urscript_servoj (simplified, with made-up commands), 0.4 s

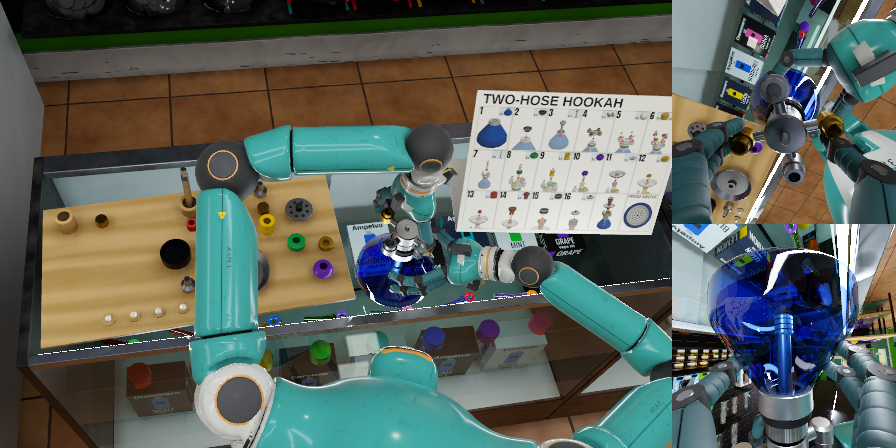R joints 62 56 -52 117 102 -36 -118, 408 32 86, 9 90 -42, -100 9 -2, 92, tips 0 -53 146, 12 63 147, -12 49 147. L joints 114 47 -75 97 -67 95 -60, 405 49 175, 0 1 -100, -72 -69 -1, 86, tips 0 48 146, 12 -51 147, -12 -59 146. Torso joints 486. Base. Camera -257 95 1190, 54 6 -84, 22 -97 7
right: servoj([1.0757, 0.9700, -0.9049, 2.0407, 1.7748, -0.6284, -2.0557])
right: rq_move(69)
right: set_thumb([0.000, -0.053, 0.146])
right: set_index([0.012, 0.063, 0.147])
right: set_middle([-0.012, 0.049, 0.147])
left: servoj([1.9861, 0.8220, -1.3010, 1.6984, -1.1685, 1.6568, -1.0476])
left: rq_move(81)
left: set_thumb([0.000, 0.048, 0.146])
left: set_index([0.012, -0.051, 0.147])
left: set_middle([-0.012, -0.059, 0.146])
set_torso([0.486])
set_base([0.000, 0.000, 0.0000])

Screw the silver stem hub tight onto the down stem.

right: servoj([1.0715, 0.9626, -0.9151, 2.0357, 1.7688, -0.6327, -2.0615])
right: rq_move(99)
right: set_thumb([0.000, -0.034, 0.146])
right: set_index([0.012, 0.049, 0.150])
right: set_middle([-0.012, 0.035, 0.147])
left: servoj([1.9100, 0.7954, -1.1846, 1.6966, -1.2286, 1.7264, -1.8599])
left: rq_move(69)
left: set_thumb([0.000, 0.056, 0.145])
left: set_index([0.012, -0.053, 0.147])
left: set_middle([-0.012, -0.054, 0.147])
